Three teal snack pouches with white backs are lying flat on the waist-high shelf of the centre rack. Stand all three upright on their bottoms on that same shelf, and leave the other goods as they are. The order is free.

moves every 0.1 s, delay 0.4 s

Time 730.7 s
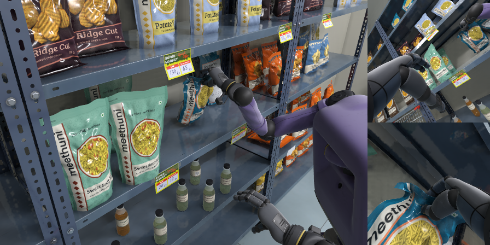C528 R518598535440539569474408530000t517527605i526540606m507540607e592657531 L542643393437553557542585468083t517511604i526408607m507408607e635640312

R502499502e500479527
Re501478525
R501498501500500500500e501477522
R501499501e501476520
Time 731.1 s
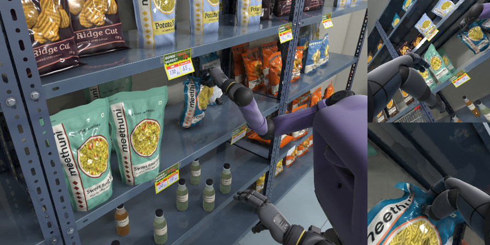C528 R518598534439539569474408529000t517527605i526540607m507540607e592655533 L542643393437553557542585468083t517511604i526408607m507408607e634640312

Rt502527489e501476518
R502499501e501476516
R502499501e502475514
Re502475512
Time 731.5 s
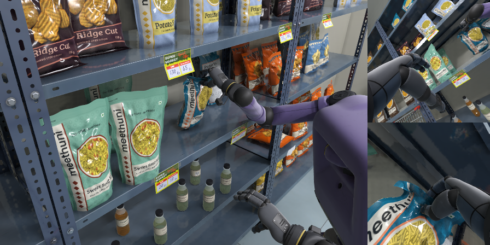C528 R518598534439539570475408529000t518526605i526540607m507540607e592646545 L542643393437553557542585468083t517511604i526408607m507408607e635640312

R502498501500500500500e501481507
hold
hold
hold
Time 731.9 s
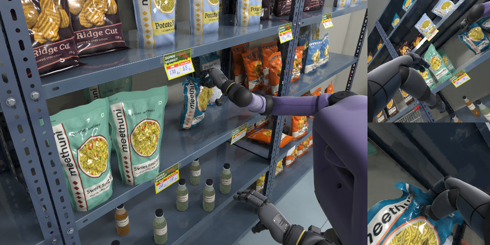C528 R518599534439538570475408529000t518525606i526541607m507541607e593635553 L542643393437553557542585468083t517511604i526408607m507408607e634640312

R501498500500500500500
hold
hold
R502497501
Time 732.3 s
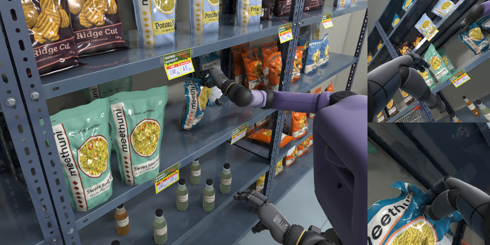C528 R518599534439539569475408529000t518525606i526540607m507540607e594630555 L542643393437553557542585468083t517511604i526408607m507408607e634640312

R501494504
R500491507
R498486512500499501500
R497482516500498501500
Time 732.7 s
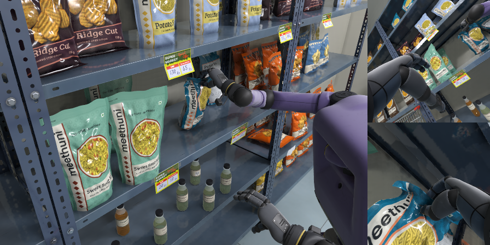C528 R518599534440539569474408530000t518525606i526540607m507540607e594630555 L542643393437553557542585468083t517511604i526408607m507408607e634640312

R498480518500498500500
R499481518
R502484517500499501500
R505489515
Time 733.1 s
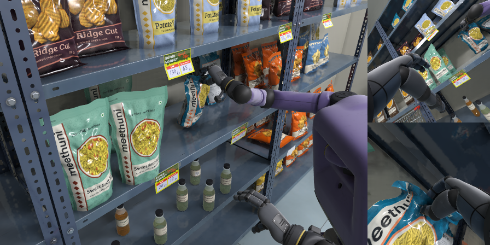C528 R517596537439539569474408529000t518525606i526540607m507540607e595629556 L542643393437553557542585468083t517511604i526408607m507408607e634640312

R509493512501499500500
R512495510e509497511
R515497511e511498512
R517497512500500501500e512500513
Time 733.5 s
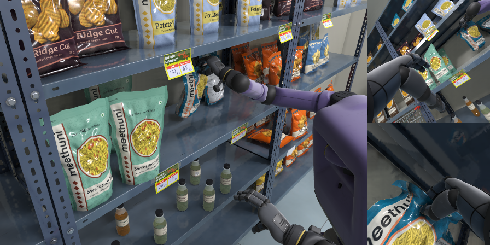C528 R516589545438539568474408529000t518525606i526540606m507540606e597626560 L542643393437553557542585468083t517511604i526408607m507408607e635640312

R519498512
R520498513
R522497514
R523497514
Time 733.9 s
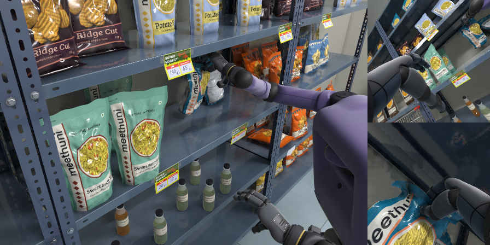C528 R521587550437539567473408528000t518524606i526540606m507540606e602625565 L542643393437553557542585468083t517511604i526408607m507408607e635640312

R523497514
R523498514
R523498514
R523498515
